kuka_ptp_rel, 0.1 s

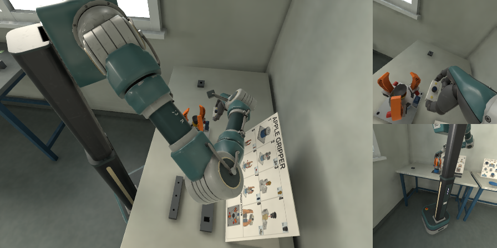R joints 15 59 -42 109 81 -47 -18, 398 -147 984, -22 20 -95, 67 75 0, 34, tips 15 13 124, 15 80 125, 7 45 63, -10 43 56, -22 42 51. Torso joints 914. Base. Camera -13 -571 1653, 32 52 -79, 85 -53 -1

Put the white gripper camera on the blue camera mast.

PTP_REL {A1 -1.64, A2 1.12, A3 -0.03, A4 1.63, A5 -0.88, A6 1.37, A7 0.84}
GRIP(18.7)
